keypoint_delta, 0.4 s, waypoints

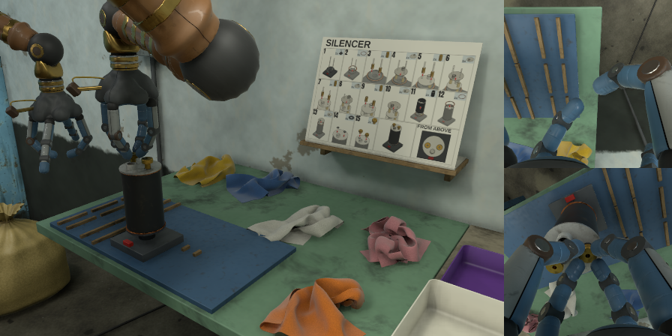R -273 293 957, 0 100 0, 29 1 96, 19, tips 0 -19 179, 19 0 179, 0 19 179, -19 0 179. L -514 370 1131, 0 100 0, -99 0 -12, 24, tips 0 22 163, 146 0 157, 0 -22 163, -146 0 158. Base. Camera 540, 0 33 94, 100 0 0

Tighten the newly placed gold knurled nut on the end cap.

R500505499479501527521500477t500500500i501500501m500500501r502500499 L500500500496500500505500501t500500500i499500501m500500500r501500500 B500500500
